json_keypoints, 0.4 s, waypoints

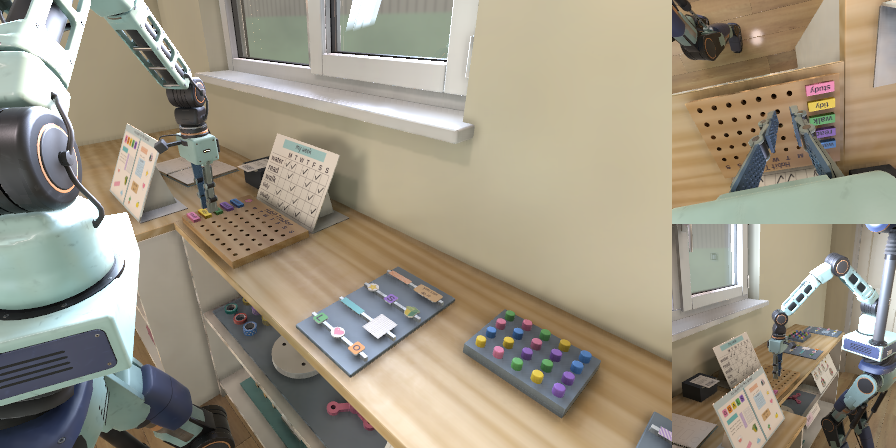R 236 505 853, 0 1 -100, -38 93 1, 24. Base. Camera 204 -480 1281, 33 82 -48, 92 -38 -2
{"arm": {"points": [235.7, 503.8, 973.0, 244.0, 485.2, 852.8, 227.6, 525.7, 853.3]}, "base": [0.0, 0.0, 0.000]}

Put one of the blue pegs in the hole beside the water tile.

{"arm": {"points": [317.9, 379.8, 974.2, 329.0, 361.9, 854.1, 307.1, 399.7, 854.4]}, "base": [-0.1, 0.1, 0.000]}
